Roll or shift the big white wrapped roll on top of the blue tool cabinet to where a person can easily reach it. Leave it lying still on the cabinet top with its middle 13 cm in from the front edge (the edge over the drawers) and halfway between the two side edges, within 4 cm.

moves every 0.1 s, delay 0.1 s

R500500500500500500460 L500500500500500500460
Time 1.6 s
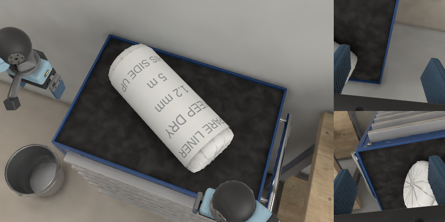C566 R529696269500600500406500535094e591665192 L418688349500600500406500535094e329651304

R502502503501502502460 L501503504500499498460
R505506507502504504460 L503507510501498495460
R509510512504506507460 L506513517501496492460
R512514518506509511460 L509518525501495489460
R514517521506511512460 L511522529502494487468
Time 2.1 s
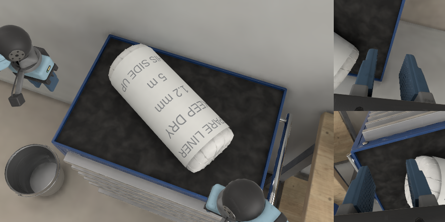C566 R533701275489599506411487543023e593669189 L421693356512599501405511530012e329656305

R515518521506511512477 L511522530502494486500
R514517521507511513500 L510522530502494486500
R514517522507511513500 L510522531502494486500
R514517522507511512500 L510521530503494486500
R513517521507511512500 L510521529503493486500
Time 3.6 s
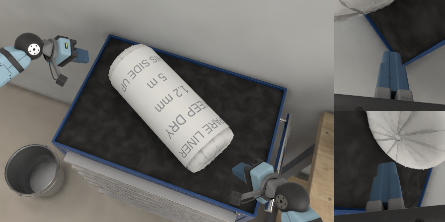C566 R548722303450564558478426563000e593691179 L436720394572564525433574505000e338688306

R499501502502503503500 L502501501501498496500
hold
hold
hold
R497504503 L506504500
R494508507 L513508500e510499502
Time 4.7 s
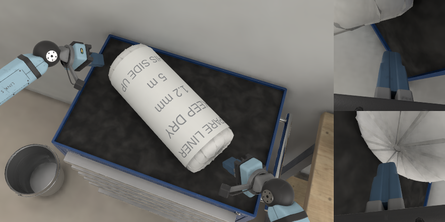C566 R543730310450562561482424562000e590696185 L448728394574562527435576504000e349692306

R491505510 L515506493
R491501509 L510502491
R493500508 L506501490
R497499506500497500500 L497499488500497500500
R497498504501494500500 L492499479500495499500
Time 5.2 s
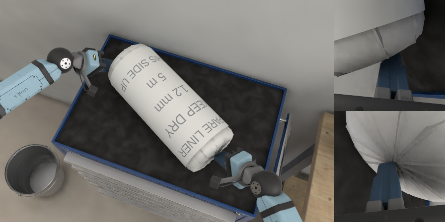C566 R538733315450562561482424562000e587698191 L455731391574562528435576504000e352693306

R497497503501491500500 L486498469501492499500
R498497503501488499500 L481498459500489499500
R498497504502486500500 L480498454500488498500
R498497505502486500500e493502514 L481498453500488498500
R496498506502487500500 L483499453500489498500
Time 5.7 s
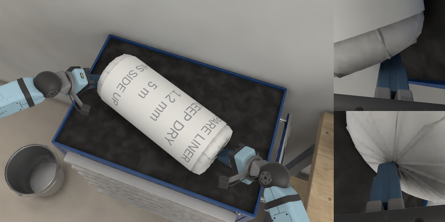C566 R540733316439562549468424556000e584700196 L443731373566560544436576491000e325684303

R494498506502487500500 L484499454500489498500
R492498506501488500500 L486499458500489498500
R492498506501490500500 L490499464501491498500
R491498506501492500500 L493498470501493498500
R490499505501493500500 L494498475500494499500
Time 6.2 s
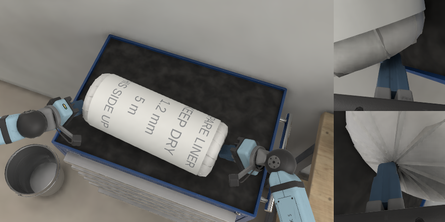C566 R540732319430562536455423546000e580701203 L433731353556558559441578479000e311693295

R490500505501494501500 L496499481500496499500
R493501503501496501500 L500501485500498498500
R505501497 L509501488499499499500
R518500492 L518500490
R528498489 L521499493
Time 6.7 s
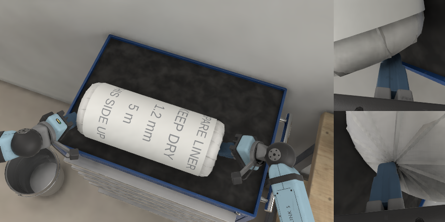C566 R542733319428562531452423541000e580701204 L432732344552558563443578475000e312696294

R531495488 L518499494
R529491489 L514499495
R525490491 L511499496
R519491493 L509499497
R513492495 L507498498
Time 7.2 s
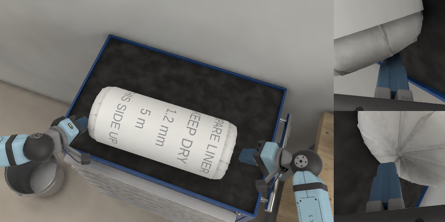C566 R556729314427561531452423541000e583699200 L439732342552558563443578475000e317698296

R507495497 L505498499
hold
L501499500
hold
R501500500500500500540 L499499500
R506498497500500500540 L492497502
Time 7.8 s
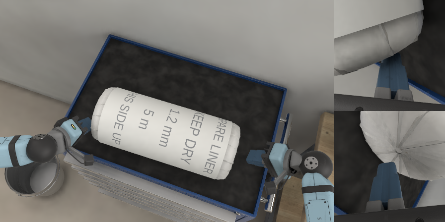C566 R559727312427561531452422541000e584698198 L441732341552558563443578475000e318698296

R511494493500500500540 L482495505500500500540
R514486489500500500540 L472486505500500500540
R513479486500500500540e510486487 L467476502500500500540
R510475484500500500540e511484486 L469469498500500500540
R506473484500500500533e509489486 L474464496500500500540
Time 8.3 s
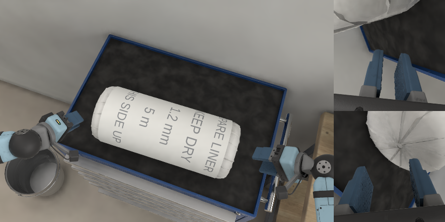C566 R565720307427561531452422541071e588693192 L428724343552558563443578475040e305691291

R504472486 L478462494500500500540
R503472487 L482462493500500500525e480478491
R501478489 L486469494e485481493
R501485492 L491478495
R500492497 L496489498
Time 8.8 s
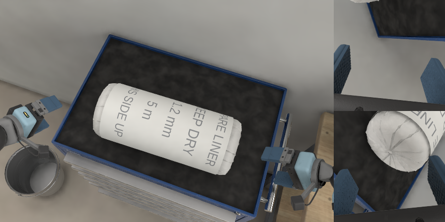C566 R567707300428562531452423541093e591689187 L418706339552558563443578475094e296681287

hold
R500500500
hold
L500500499
hold
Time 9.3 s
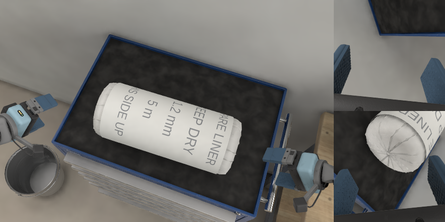C566 R567705299427561531452423541093e591688186 L417703339552558563443578475094e295680287

hold
hold
hold
hold
hold
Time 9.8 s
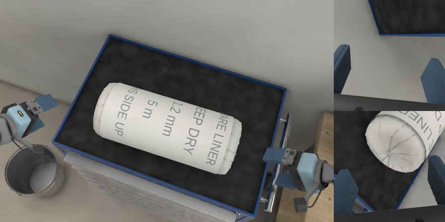C566 R567705299427561531452423541093e591688186 L417703339552558563443578475094e295680287

hold
hold
hold
hold
hold
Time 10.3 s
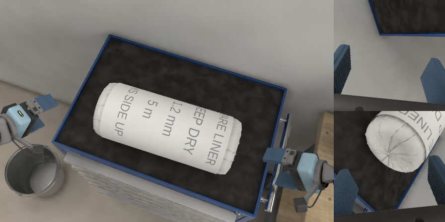C566 R567705299427561531452423541093e591688186 L417703339552558563443578475094e295680287

done
